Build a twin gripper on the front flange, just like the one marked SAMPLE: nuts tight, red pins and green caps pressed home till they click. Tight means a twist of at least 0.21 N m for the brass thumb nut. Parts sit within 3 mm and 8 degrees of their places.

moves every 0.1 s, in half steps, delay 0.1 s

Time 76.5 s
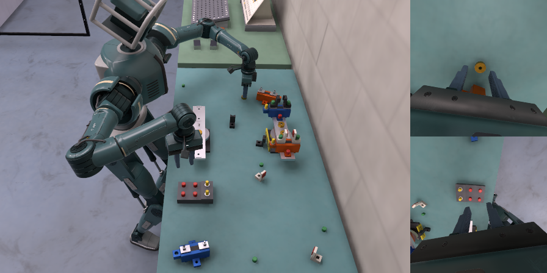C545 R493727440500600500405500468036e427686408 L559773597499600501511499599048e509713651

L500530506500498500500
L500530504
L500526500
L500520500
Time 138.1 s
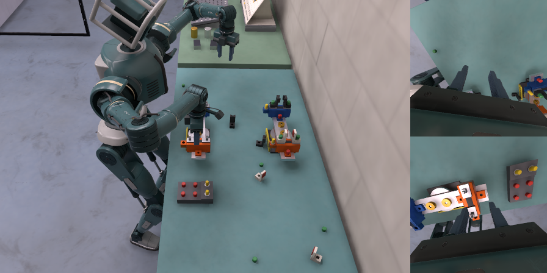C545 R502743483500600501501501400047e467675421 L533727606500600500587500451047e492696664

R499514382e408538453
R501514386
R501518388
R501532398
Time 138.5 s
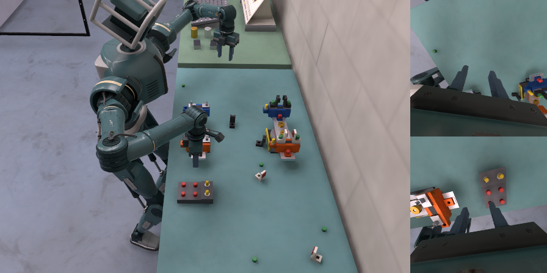C545 R502746458500600501502501400047e447683410 L533727606500600500587500451047e492697664

R501548418
R500560446
R500564472
R500554488
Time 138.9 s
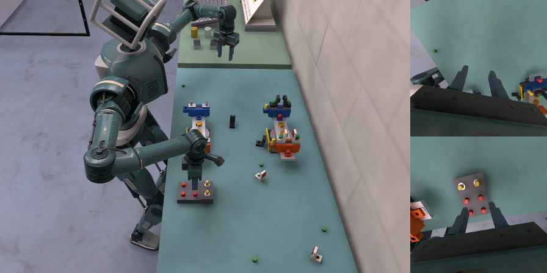C545 R502758442500600500501500400047e437691407 L533727606500600500587500451047e492697664

R500538498e506502500
R502518500e504496500
R502504500
hold
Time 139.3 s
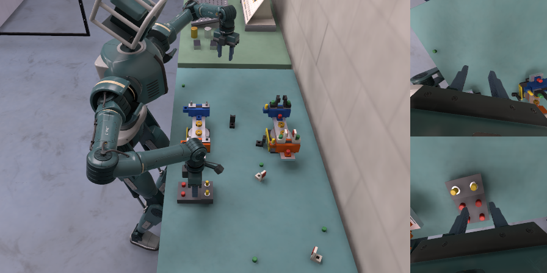C545 R502765441500600500501500400047e438693407 L533727606500600500587500451047e492697664

hold
R500500500500498500485
hold
hold
hold
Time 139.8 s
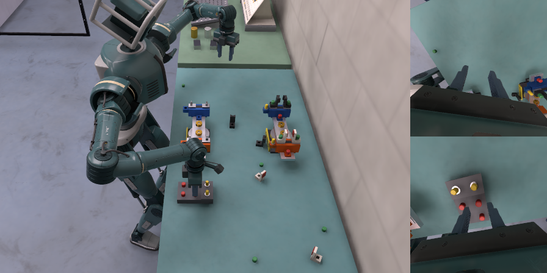C545 R502765441500600500502500400032e438693407 L533727606500600500587500451047e492697664

hold
hold
R500506500
R500518500
R500526500
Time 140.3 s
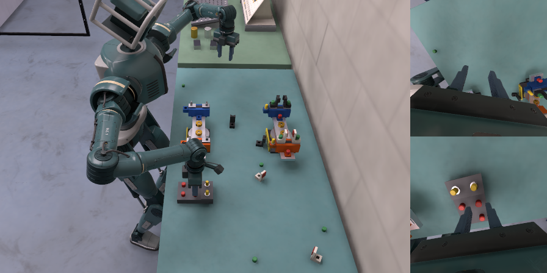C545 R502766441500600500502500400032e438693407 L533727606500600500587500451047e492697664

R498528500e500516498
R498528500
R500524500
R500514500
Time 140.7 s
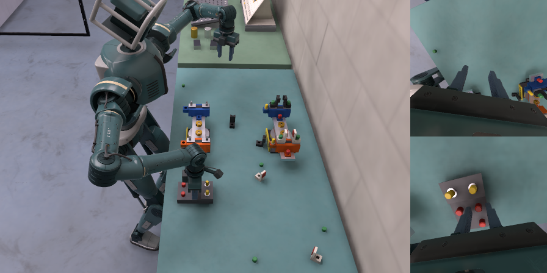C545 R502772441500600500502500400032e439695407 L533727606500600500587500451047e492697664

R500506502
hold
hold
hold
R500500500500500498468
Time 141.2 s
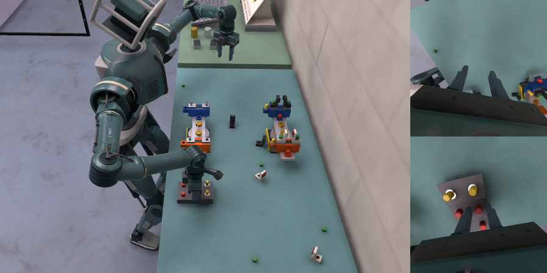C545 R502773442500600500502500400032e439696407 L533727606500600500587500451047e492697664

hold
R500500500500500500500
hold
hold
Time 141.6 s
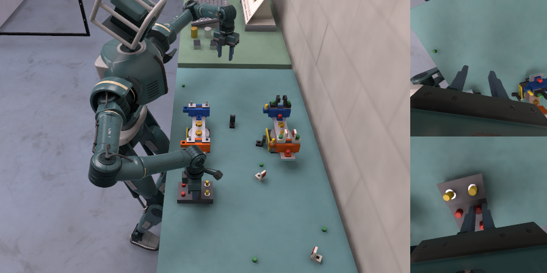C545 R502773442501600500502500400015e439696407 L533727606500600500587500451047e492697664

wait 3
R500484500
R500466500500502500500
R500444506500510500500
R502430516500524500500
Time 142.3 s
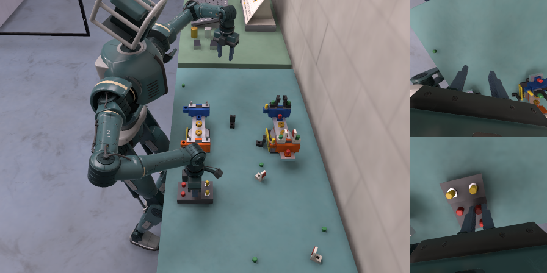C545 R502770442501600500502500400015e438695407 L533727606500600500587500451047e492697664

R504434542500550502500
R503450566500574502500
R503462578500582502500e550466512
R503468582500584500500e556462517
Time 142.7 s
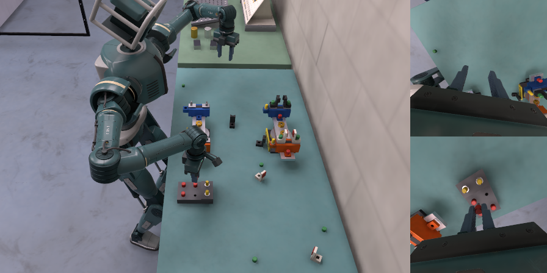C545 R502756450501600500466500406015e441691408 L533727606500600500587500451047e492697664

R503470584500586500500e560464521
R503470582500586500500e560464525
R503470582502586500500e560462531
R503474580502582500500
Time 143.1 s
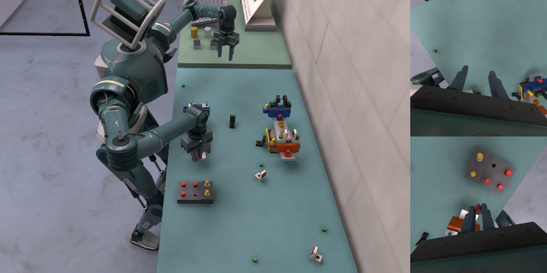C545 R503749469501600499416500446015e454683412 L533727606500600500587500451047e492697664

R501500566500568500500
R502526548500552500500
R502536524502528500500
R500530506
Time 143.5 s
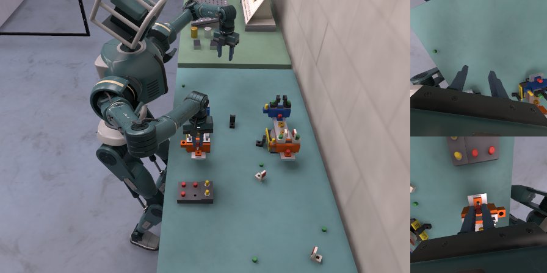C545 R503749483501600499400501494015e467678420 L533727606500600500587500451047e492697664

R498518500
hold
hold
hold
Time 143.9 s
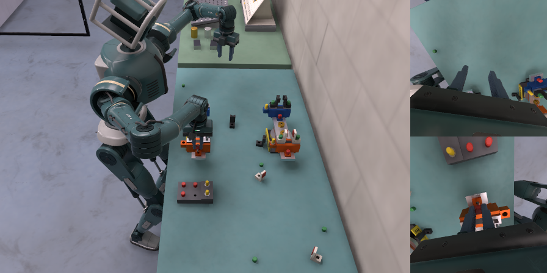C545 R503753484501600500400501498015e468680420 L533727606500600500587500451047e492696664

R504502498
R506506498
R504506500
hold
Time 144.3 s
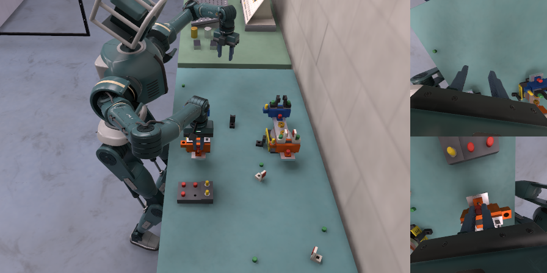C545 R504754484501600500400501498015e469680420 L533727606500600500587500451047e492697664

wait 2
R500502500
R500504500
R500506502
R500508502
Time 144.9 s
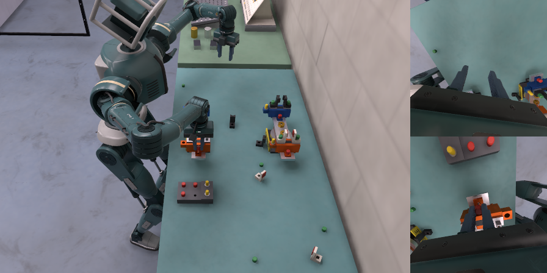C545 R504754484501600500400501498015e469681420 L533727606500600500587500451047e492697664

R500508500
hold
hold
hold
R500504500
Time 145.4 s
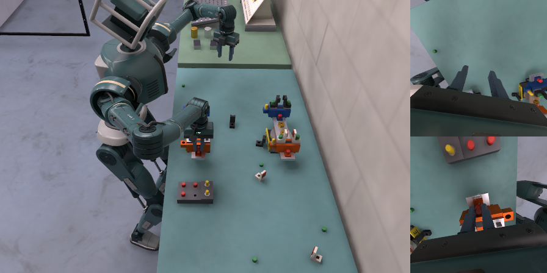C545 R504756484501600500400501498015e469681420 L533727606500600500587500451047e492697664

R500510500
R500512500
R500512500
hold
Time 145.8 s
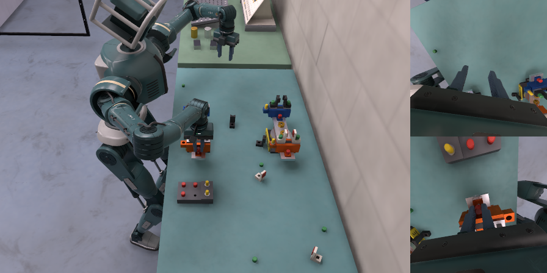C545 R504758484501600500400501498015e470682420 L533727606500600500587500451047e492696664

hold
hold
R500508498
R500514498
R500518500
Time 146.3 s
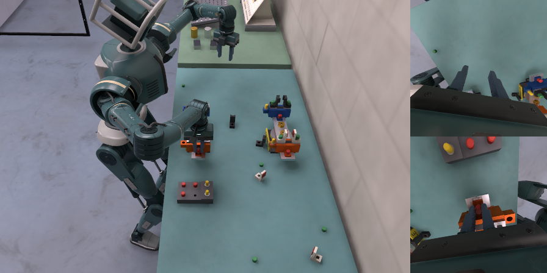C545 R504758484501600500400501498015e470682420 L533727606500600500587500451047e492696664

R500520500
R500522498
R500520498e504502502
R500522498
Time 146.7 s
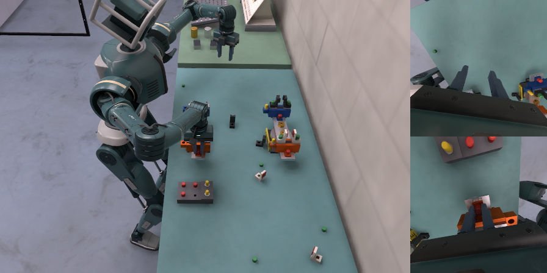C545 R504760484501600500400501498015e471683420 L532727606500600500587500451047e492696664

hold
hold
R500514498
R500508498
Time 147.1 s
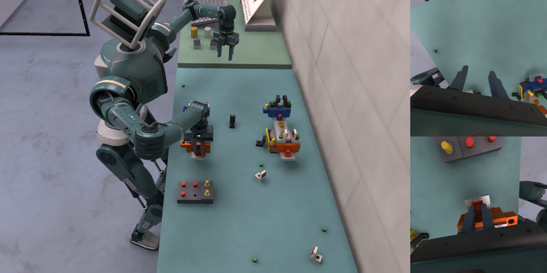C545 R504760484501600500400501498015e471682421 L532727606500600500587500451047e492696664

R500502498
R500498498
R500496500
hold
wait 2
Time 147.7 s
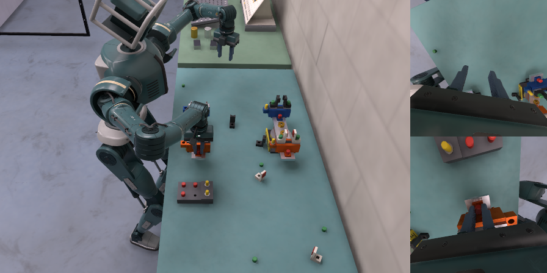C545 R504760484501600500400501498015e471682421 L533727606500600500587500451047e492697664

R500498498500500500515
R500500498500500500509
R500502500
hold
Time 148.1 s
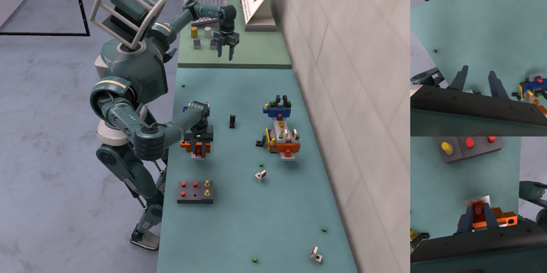C545 R504760484501600500400501498024e470682420 L533727606500600500587500451047e492696664

hold
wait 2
R500486500500500500508
R500468500
R500448496500494500500
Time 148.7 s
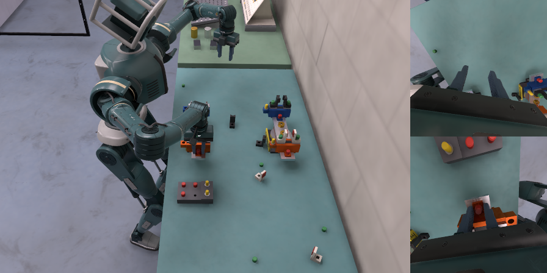C545 R504759484501600500400501498024e470682420 L533727606500600500587500451047e492696664

R500436488500484500500
R498450468500456500500
R496478450500430502500
R497504440500420502500e452520472
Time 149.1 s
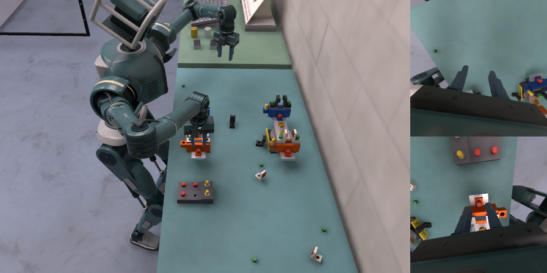C545 R504747481501600500402501481032e464679418 L533727606500600500587500451047e492696664

R497520438500418500500e452526474
R495526438500416500500e452528476
R495528438500416500500e452528478
R497526440500418498500e456526484
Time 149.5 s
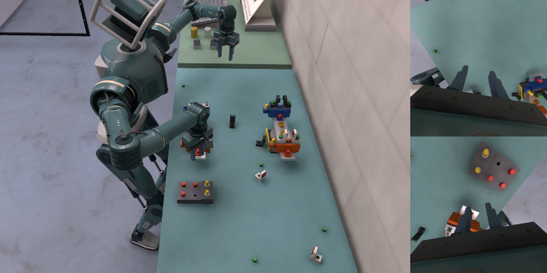C545 R503751465500600500437500422032e451686411 L533727606500600500587500451047e492696664

R497530442500418498500
R496540452500426500500
R496548466498438500500
R498544482498462500500
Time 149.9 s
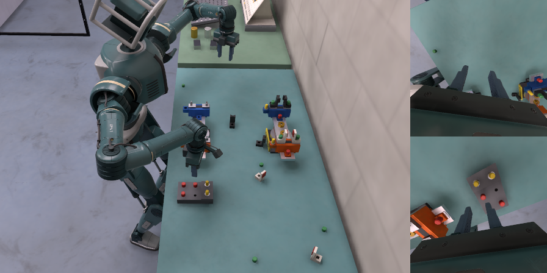C545 R502757455500600500485500401032e444691408 L533727606500600500587500451047e492697664

R500534494
R500518500
hold
R500500500
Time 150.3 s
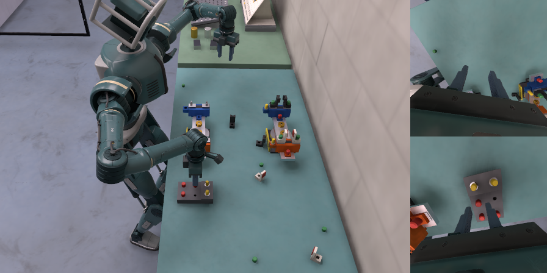C545 R502765452500600500502500400032e444693408 L533727606500600500587500451047e492697664

R500500500
R500502500
R500512500
R498522500
R498528500
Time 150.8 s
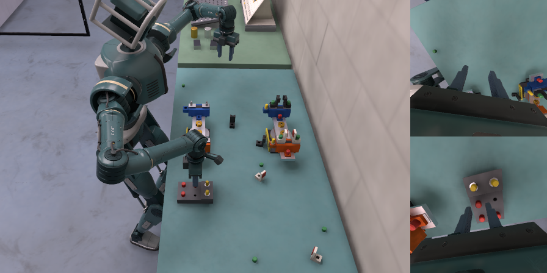C545 R502766452500600499502499400032e444694408 L533727606500600500587500451047e492696664

R500528500
R500526502
R500520500
R500510500
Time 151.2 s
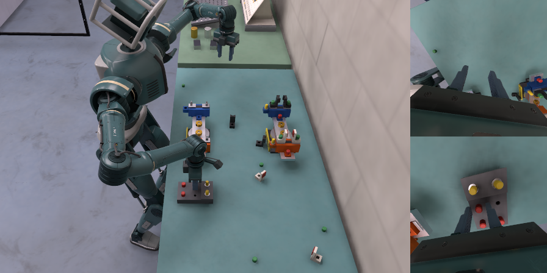C545 R502772453500600500502500400032e446695408 L533727606500600500587500451047e492696664

hold
R500500500
R500500500500498500500
hold
hold
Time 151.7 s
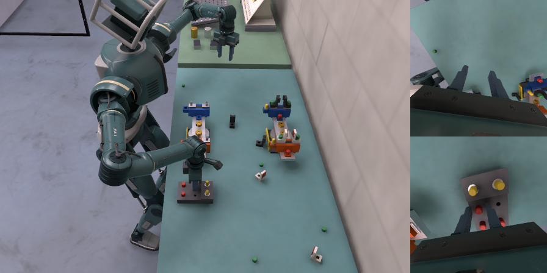C545 R502773453500600500502500400032e446696408 L533727606500600500587500451047e492696664

R500500500500500500468
hold
hold
hold
hold
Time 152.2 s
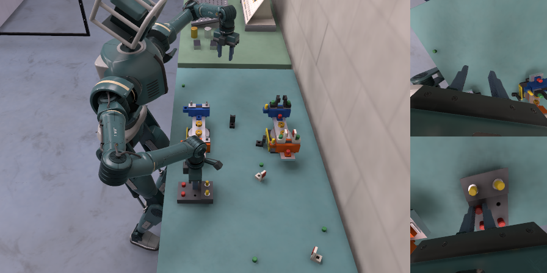C545 R502773453500600500502500400016e446696408 L533727606500600500587500451047e492696664

hold
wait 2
R500484500e494486498
R500462500
R502438508500490500500
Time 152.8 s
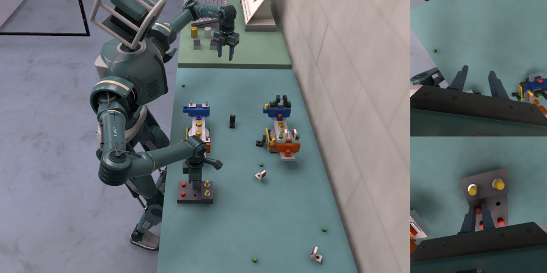C545 R502772452500600500502500400015e446695408 L533727606500600500587500451047e492696664

R502422520502474500500
R502422548502446500500
R503432578500422500500
R505440594500412500500e572454531
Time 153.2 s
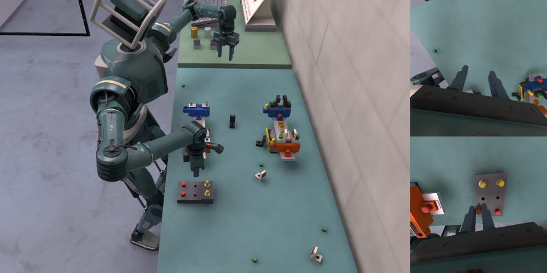C545 R502756458501600500524500403015e446690409 L532727605500600500587500451047e492696664

R505444598500412502500
R505446600502410500500
R505450600502410500500
R505464600502412500500e577466559
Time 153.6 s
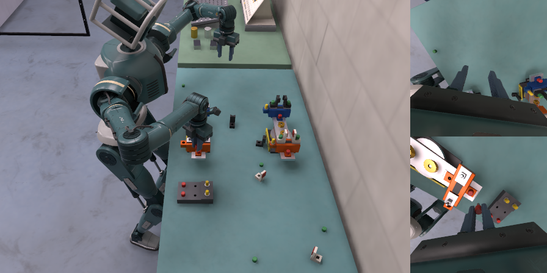C545 R503744479501600499580499440015e462680417 L533727606500600500587500451047e492697664

R505488598502418500500
R503532570502440500500
R502568536502466500500
R500568512502486500500
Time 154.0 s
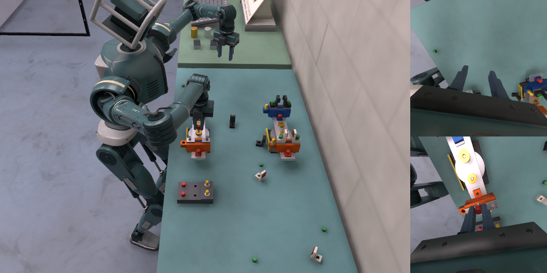C545 R504742499500600499600500495015e479677429 L533727606500600500587500451047e492697664

R498546502
R498522500
R500508498
hold
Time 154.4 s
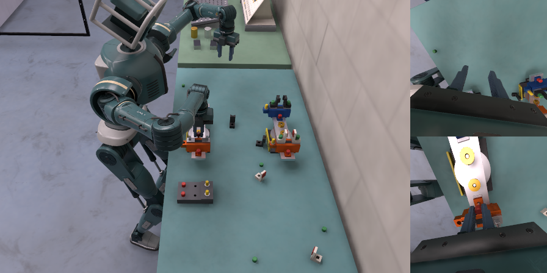C545 R504753501500600500600500502015e482683430 L533727606500600500587500451047e492697664

hold
R502502500
R502506500
R500510500
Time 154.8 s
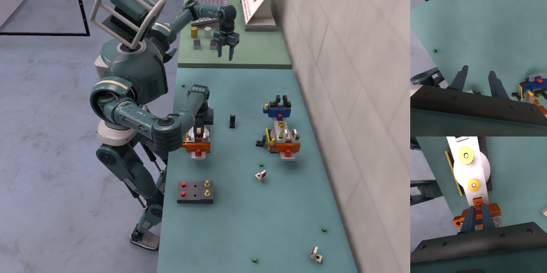C545 R504753500500600500600500501015e482683430 L533727606500600500587500451047e492697664

R498510498
R498508498
R500506500
hold
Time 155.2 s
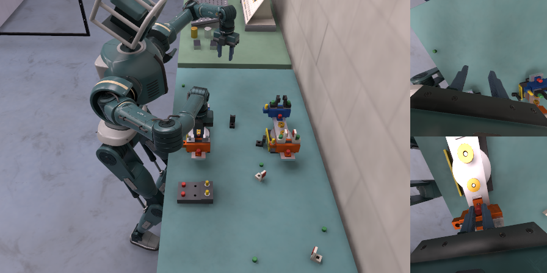C545 R504755500500600500600500501015e483684430 L533727606500600500587500451047e492697664

hold
hold
R500506500
R500510500
R500510500
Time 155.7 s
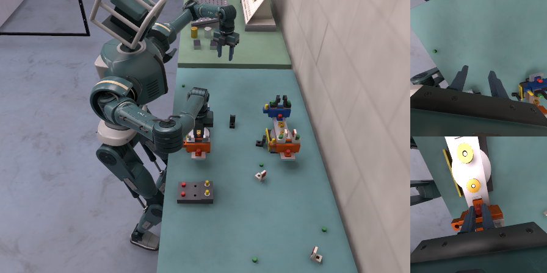C545 R504756500500600500600500501015e483684430 L533727606500600500587500451047e492697664

R500512500
hold
hold
hold
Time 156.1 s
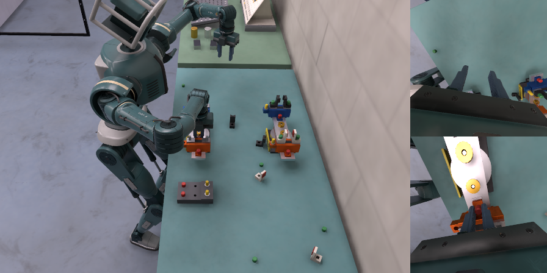C545 R504758500500600500600500501015e483685430 L533727606500600500587500451047e492697664

R500508500
R500514500
R500516500e504502504
R500520500
R500522500
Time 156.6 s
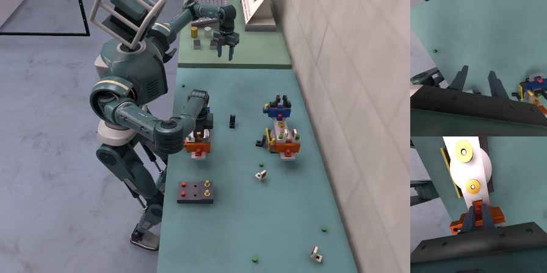C545 R504759500500600500600500502015e483685430 L532727606500600500587500451047e492696664

R500520500
R500520500
hold
hold
R500514500
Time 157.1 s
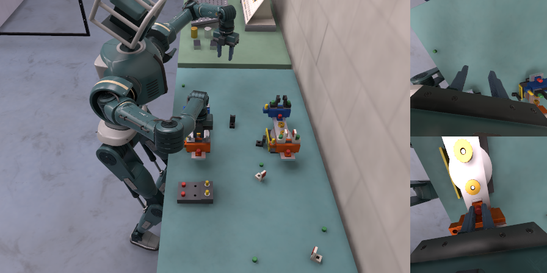C545 R504760500501600500600499502015e484686430 L532727606500600500587500451047e492696664

R500508500
R500504500
R500498500
hold
hold
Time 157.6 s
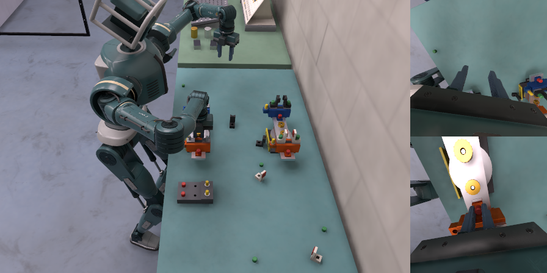C545 R504760500500600500600500502015e484686430 L533727606500600500587500451047e492697664

R500498500500500500500
hold
R500498500500500500514
R500500500500500500509
hold
R500502500
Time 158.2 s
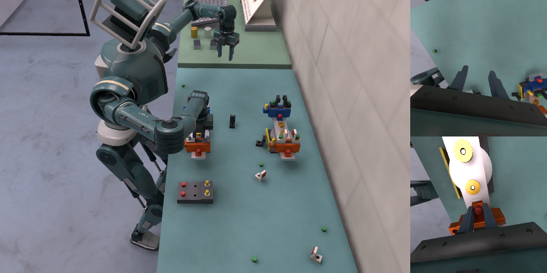C545 R504760500500600500600500502024e484686430 L533727606500600500587500451047e492696664

hold
hold
R500484500500500500508
R500462500
R500438498
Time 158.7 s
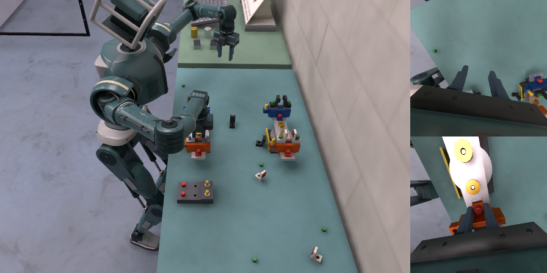C545 R504757500500600500600500502031e483684430 L533727606500600500587500451047e492696664

R498420492
R494416472e458460478
R488426448
R483460418
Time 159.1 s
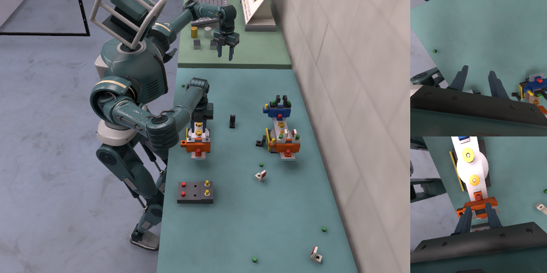C545 R503740496501600500600499502032e474677425 L533727606500600500587500451047e492696664

R477498394
R473520382
R473530382
R473536382e380548457
